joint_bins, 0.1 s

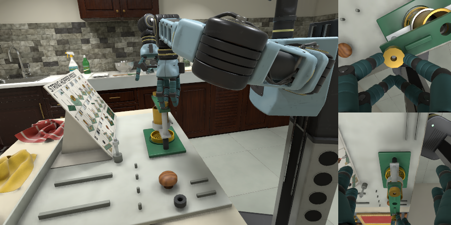R joints 114 22 -100 67 -56 92 23, 527 -70 241, -10 24 -97, -92 -38 0, 112, tips 18 -66 131, 19 66 131, -19 66 131, -19 -66 131. L joints 106 49 -86 114 -74 100 -27, 410 164 197, 0 0 -100, -6 -100 0, 22, tips 19 18 131, 19 -21 131, -19 -4 130, -19 4 130. Torso joints 661. Base. Camera 295 754 377, 19 -92 -34, -98 -18 -4

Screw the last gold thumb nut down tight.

128 128 128 128 128 128 128 255 128 128 128 128 128 128 128 128 128 128 128 128 127 128 129 128 127 130 113 17 128 128 128 128 128 128 128 128 128 128 128 128 128 128 128 128
